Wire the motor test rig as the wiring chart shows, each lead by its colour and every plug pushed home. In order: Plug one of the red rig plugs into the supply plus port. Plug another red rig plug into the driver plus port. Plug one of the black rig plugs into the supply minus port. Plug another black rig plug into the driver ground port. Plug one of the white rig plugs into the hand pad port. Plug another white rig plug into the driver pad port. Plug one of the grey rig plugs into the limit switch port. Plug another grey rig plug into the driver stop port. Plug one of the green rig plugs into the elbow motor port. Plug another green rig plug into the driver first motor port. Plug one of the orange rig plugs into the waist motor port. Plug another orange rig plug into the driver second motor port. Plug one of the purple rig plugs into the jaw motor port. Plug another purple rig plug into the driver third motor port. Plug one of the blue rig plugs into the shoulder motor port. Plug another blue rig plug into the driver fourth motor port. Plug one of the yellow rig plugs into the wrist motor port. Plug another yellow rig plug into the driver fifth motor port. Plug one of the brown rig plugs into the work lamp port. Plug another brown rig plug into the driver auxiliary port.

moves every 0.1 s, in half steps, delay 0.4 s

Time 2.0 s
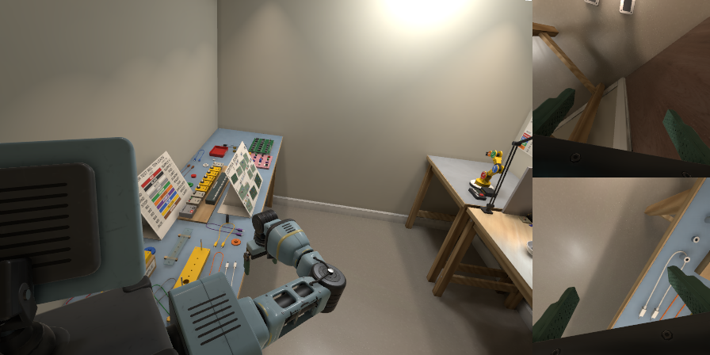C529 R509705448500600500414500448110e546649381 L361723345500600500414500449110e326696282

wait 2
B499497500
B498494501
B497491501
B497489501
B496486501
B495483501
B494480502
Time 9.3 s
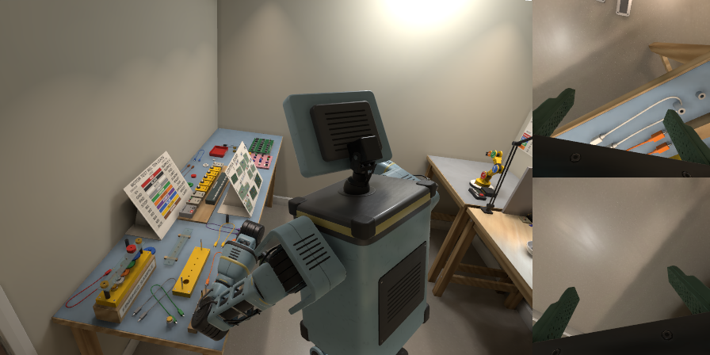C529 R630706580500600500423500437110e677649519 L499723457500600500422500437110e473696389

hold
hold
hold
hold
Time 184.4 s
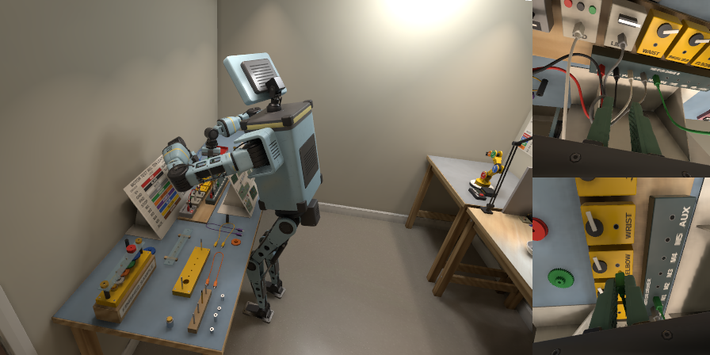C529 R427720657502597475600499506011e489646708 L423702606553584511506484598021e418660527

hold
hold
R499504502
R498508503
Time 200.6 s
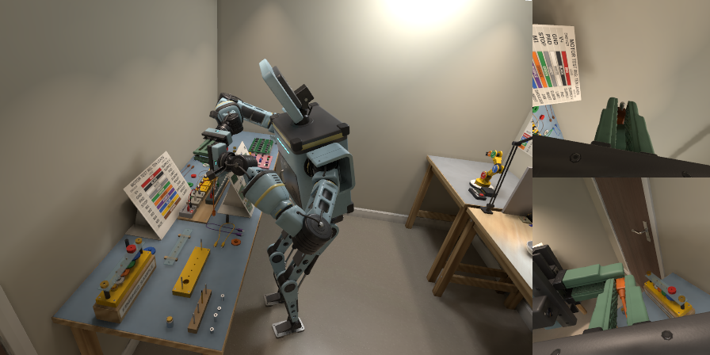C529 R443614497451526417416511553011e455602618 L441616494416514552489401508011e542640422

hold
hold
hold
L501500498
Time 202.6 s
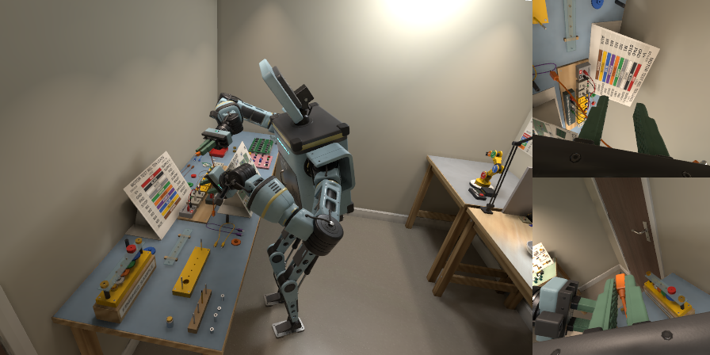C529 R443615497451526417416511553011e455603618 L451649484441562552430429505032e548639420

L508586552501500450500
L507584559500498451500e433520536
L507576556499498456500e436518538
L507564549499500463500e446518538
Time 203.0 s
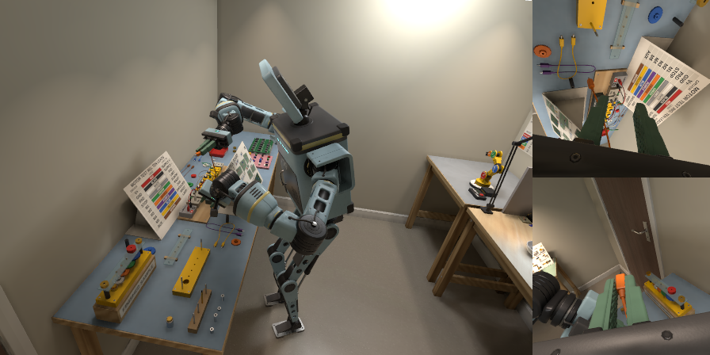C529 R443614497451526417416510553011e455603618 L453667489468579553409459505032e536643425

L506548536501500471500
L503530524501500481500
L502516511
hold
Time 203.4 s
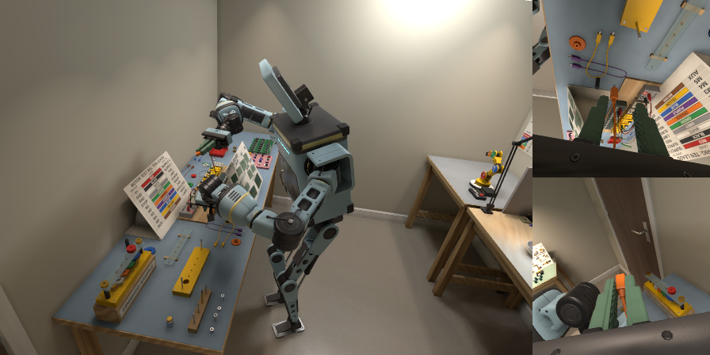C529 R443615497451526417416511553011e455602618 L454684500495585553400492505032e523647433

hold
L499504504502508501500
L496508512502518501500
L494514523505530503500
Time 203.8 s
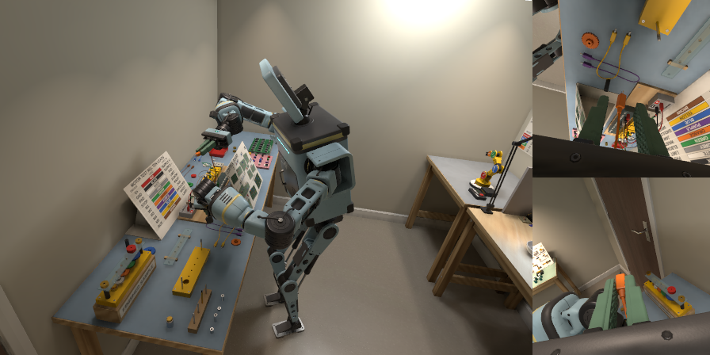C529 R443614497451526417416511553011e455602618 L455688504502585553400500505032e519649436

L493518531507540505500
L496524534507540505500
L498522530505534503500
L500522524503520502500
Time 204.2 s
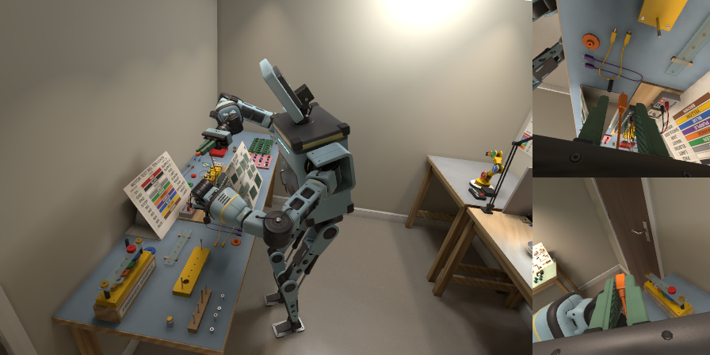C529 R443614497451526417416510553011e455602618 L454689506508584554402498517032e516651438

L502518518502510501500
L504514512
L504508508500500500468
L502504504
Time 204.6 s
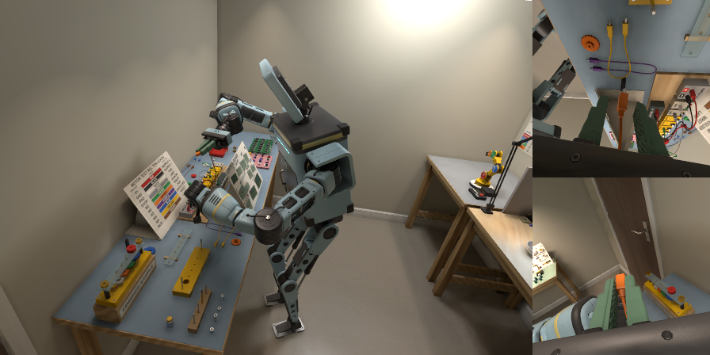C529 R443614497451526417416511553011e455602618 L453694513519582554409495540032e510654445

hold
hold
hold
hold
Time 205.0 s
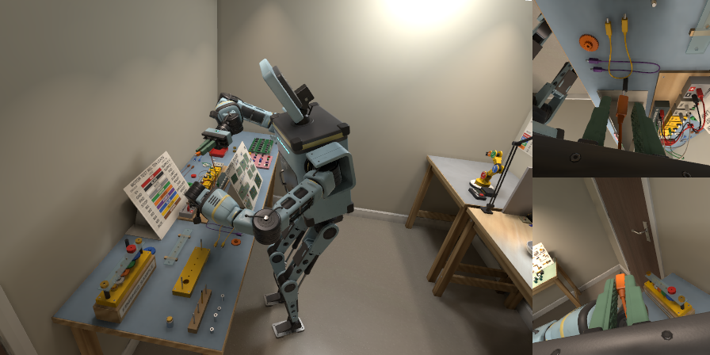C529 R443614497451526417416511553011e455602618 L454696515520582554409495542013e510655446

R498500503 L497492505
R496500509 L496484509
R494500513 L494480513
R492498514 L494480513
R492498514 L494480513e488484504
R495500511 L495482511
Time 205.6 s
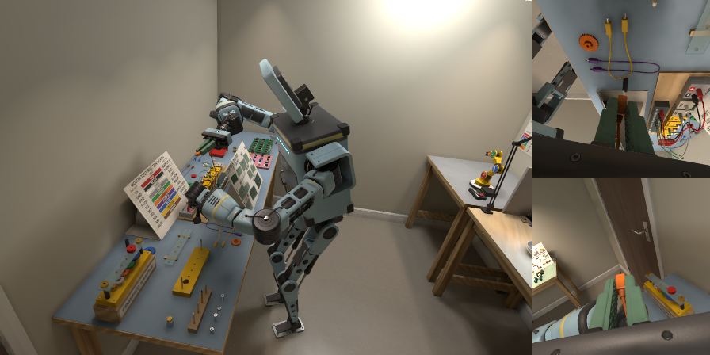C529 R443614498451526417416511553011e455602619 L454695515520582554409495541011e509655447

R497500505 L497490508
R499498502 L499496502
hold
hold
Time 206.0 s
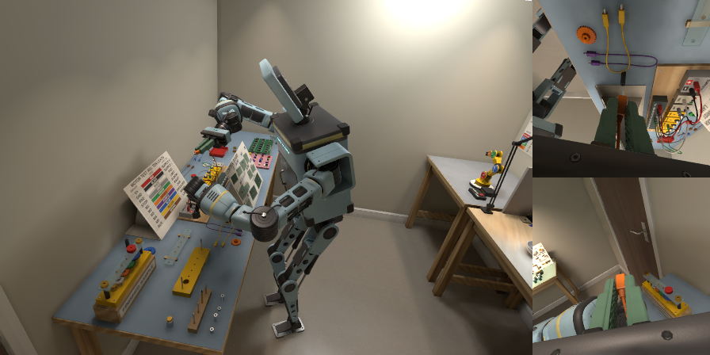C529 R442614501451526417416510553011e455603622 L452691518520582554409495541011e507652448

L500500500 B501499499
B503497493
B506494481
B510490467
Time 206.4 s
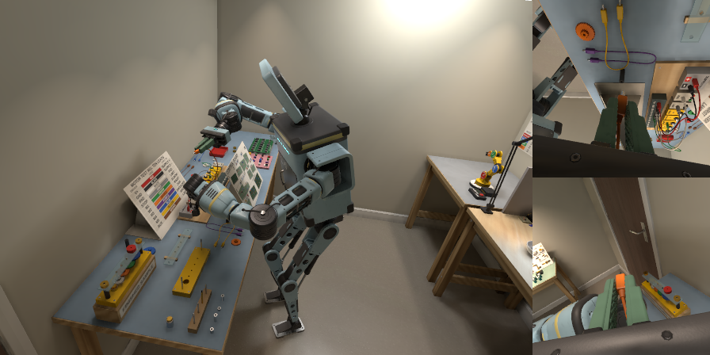C529 R441614501451526417416510553011e455603622 L452690518520582554409495541011e506652448

B514485455
B518480445
B520477436
B522476429
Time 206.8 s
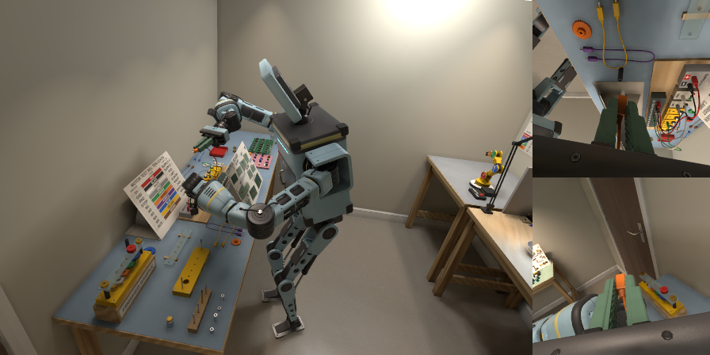C529 R437614506448526419418510556011e455603629 L449690523522582554411494545011e497652453

B523474425
B523474424
B523474426
B522476430
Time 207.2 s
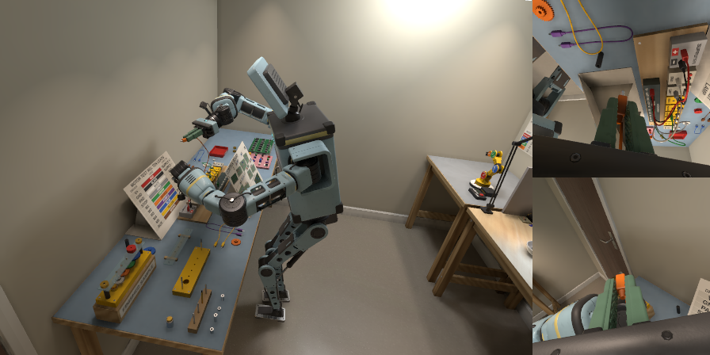C529 R419614535434526429429511570011e459603655 L433690550531582549420495560011e467652473

B520478436
B517481444
B514484455
B510489467
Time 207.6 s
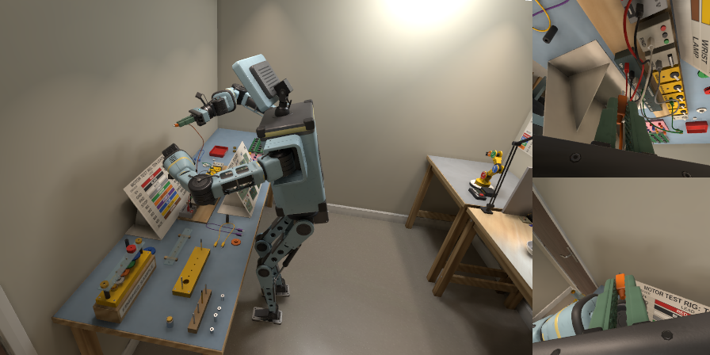C529 R404614576420526445446511584011e469603683 L421690587541582540435495576011e437652505

B506494480
hold
hold
hold
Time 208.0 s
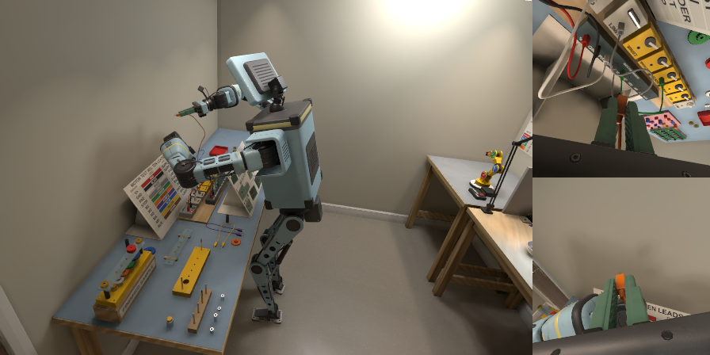C529 R399614607413526459460511591011e479603700 L418690615547582533448495585011e422652528

hold
hold
R500506517500504497500 L503500507500504500500
R501512537501512496500 L507500515499506502500
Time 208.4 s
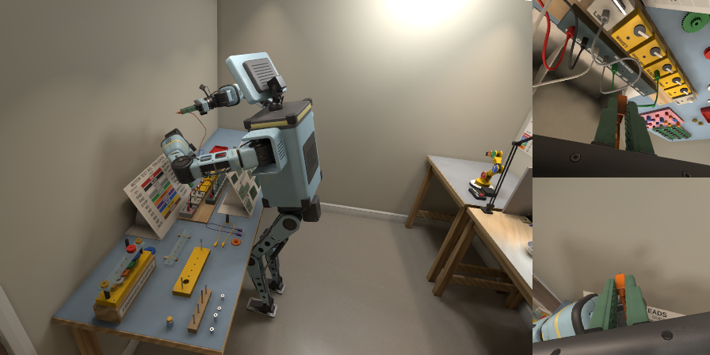C529 R399614610412526461462510592011e480603701 L418690618548582533450495586011e421652529

R503518566501520491500 L512500528496512502500
R505526589499526487500 L515500538496518502500
R506532609499532484500 L518500544496520502500
R506536617500534483500 L518500547496520502500
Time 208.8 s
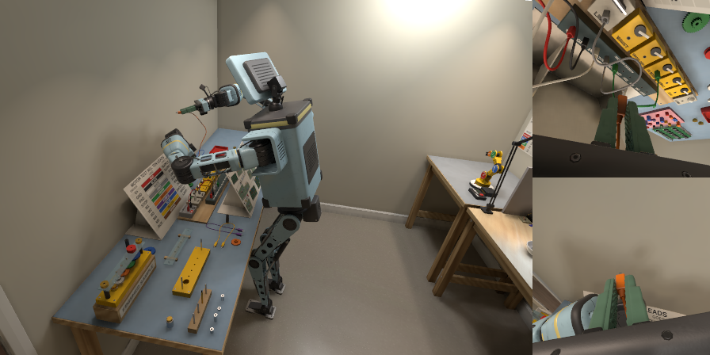C529 R399615613411527463464511593011e481603703 L418690619548582532451495587011e421652531

R506534617503534482500 L517500549498522503500
R507534615502536484500 L518502547498522503500
R508536613502536484500 L518504547495520504500
R508542606500532483500e530502526 L518510544495520504500
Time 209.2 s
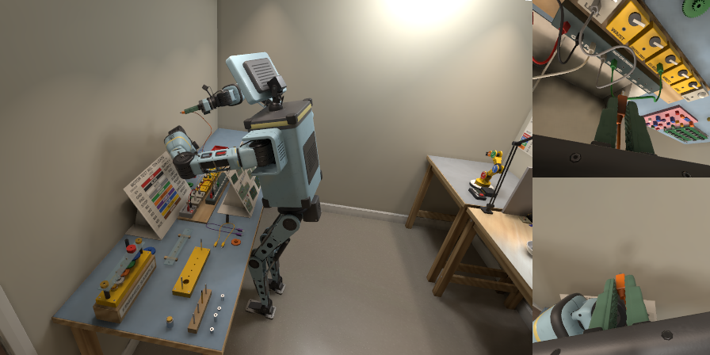C529 R400621633408535481485514598011e488604712 L421690627551583523463497593011e421651545

R508556586499526487500 L513528536498516503500
R505570562501518491500 L509554526499512502500
R501592533502510494500 L504582512e514530525
R502600511 L502596504e514538512
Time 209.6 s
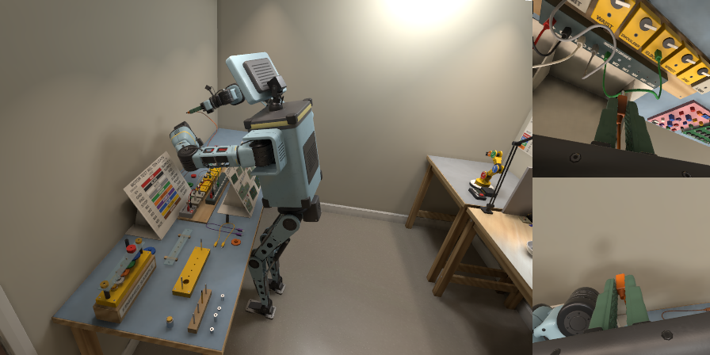C529 R402629657412547505512513598011e495605718 L425691638552585513478499598011e423649560

R509596501500502500500 L510596497e515544503
R520580497 L520582497e514540498
R533558491 L533558494
R544540489 L549540490
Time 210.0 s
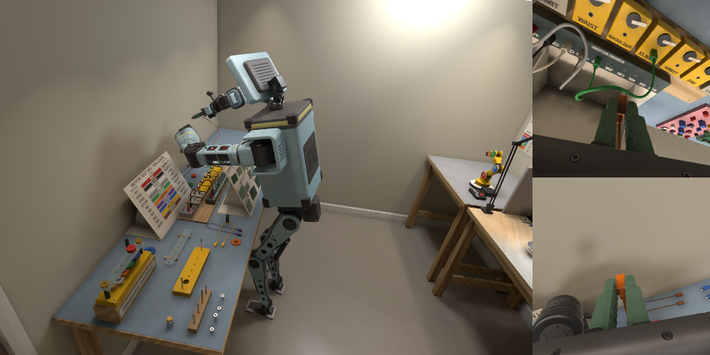C529 R403646669416552515524512596011e495613721 L427704642552585508486500599011e427654566

R549524490 L552526488
R549520490 L550520489
R537516492 L537514492
R523508495 L525510496
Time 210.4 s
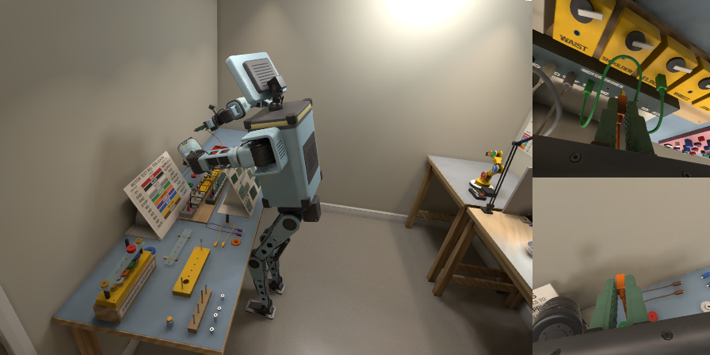C529 R408661668416552515525512596011e496620723 L433720641552585508485500599011e429662564

R511504498 L514504498
hold
hold
hold
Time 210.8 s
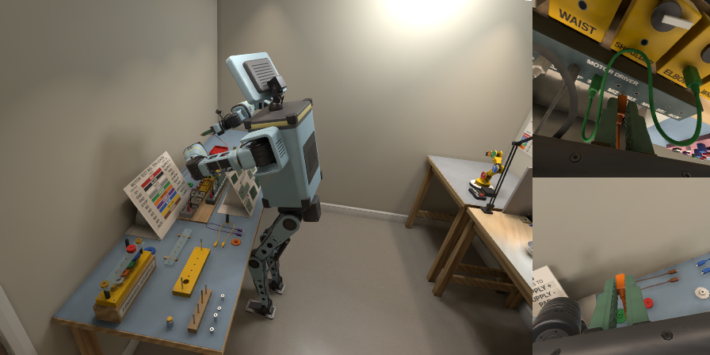C529 R417665666416552515525512596011e498622725 L442724639551585508485499599011e429666560

hold
hold
R500500497
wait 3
L500504497
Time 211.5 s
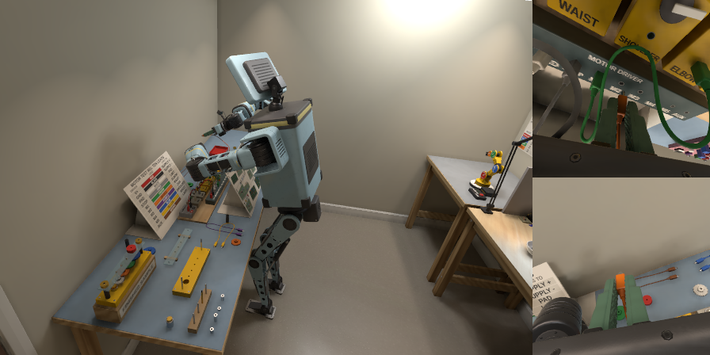C529 R418665666416552515525512596011e498623725 L443724639552585508485500599011e429666560

L501508496
L501512496500500497500
L501514496
L501516498
L501516498
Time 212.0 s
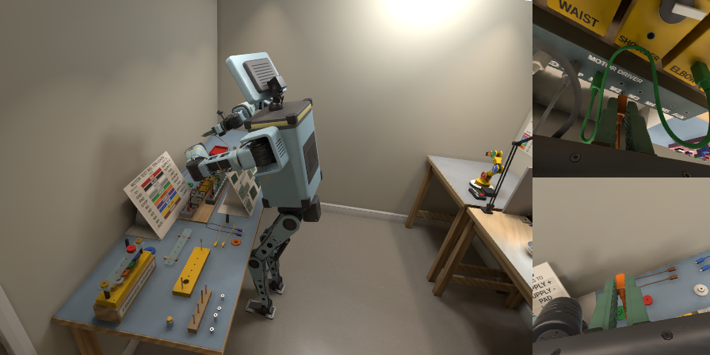C529 R418665665416552515525512596011e497623725 L443725639552585508485500599011e429666559

L500512500
L500510500
hold
hold
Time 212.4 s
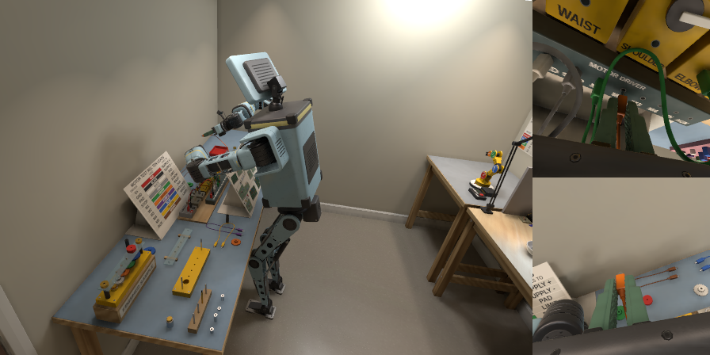C529 R418665665416552515525512596011e497623725 L443727638553585508486500599011e430668560

hold
L500510500
L500512500
L500518500
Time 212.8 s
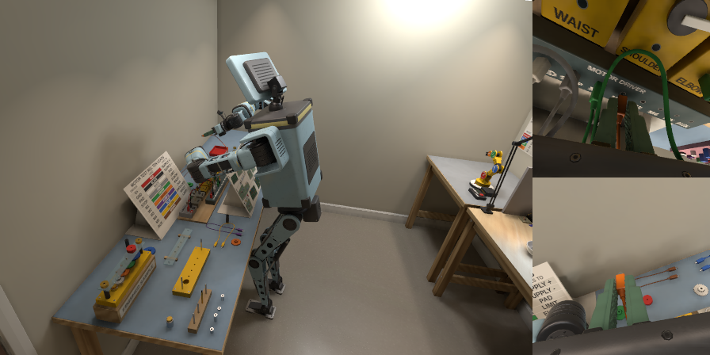C529 R418665665416552515525512596011e497623725 L443728638553584508486500599011e430668560

L500522500
L500524500
L500518500
L500520500
hold
